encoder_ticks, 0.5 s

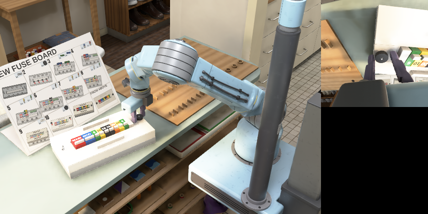R joints -77 50 -71 124 43 64 128, 426 185 76, 1 -1 -100, -7 100 -1, 33. Torso joints 530. Base. Camera -423 960 948, 56 -58 -59, -72 -69 -1
1173,2612,1238,3455,2537,2778,3506,33,530,0,0,2048

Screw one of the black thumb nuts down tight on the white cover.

1246,2524,1370,3432,2468,2664,3144,33,530,0,0,2048
